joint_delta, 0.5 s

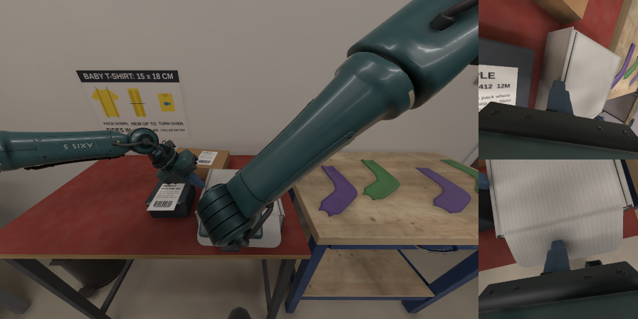R joints 139 -4 -122 124 -91 53 123, 359 12 84, 49 -2 -87, -3 -100 1, 0. L joints 110 47 -116 100 -60 46 41, 513 124 95, 19 -54 -82, -3 -84 55, 0. Torso joints 280. Base. Head 0 32. Camera 118 0 430, 85 0 -52, 0 -100 0

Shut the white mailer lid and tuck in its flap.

R484482541459566518459502 L493496495501494494503500 B500500500 E501501
